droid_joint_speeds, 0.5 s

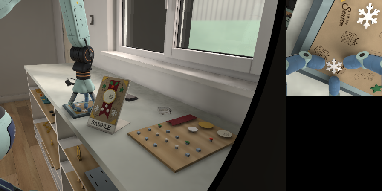R joints -16 34 126 -12 12 26, 341 111 12, 0 0 -100, 100 3 0, 31, tips 0 -24 133, 21 12 133, -20 12 133. Torso joints 258. Base. Camera 60 -740 373, 55 78 -31, 83 -56 4

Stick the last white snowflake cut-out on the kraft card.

[0.00, -0.01, 0.00, 0.01, 0.01, -0.01, 0.85, 0.000, 0.011, 0.000, -0.010, -0.004, 0.000, 0.010, -0.007, 0.000, 0.000, 0.000, 0.000, 0.000]
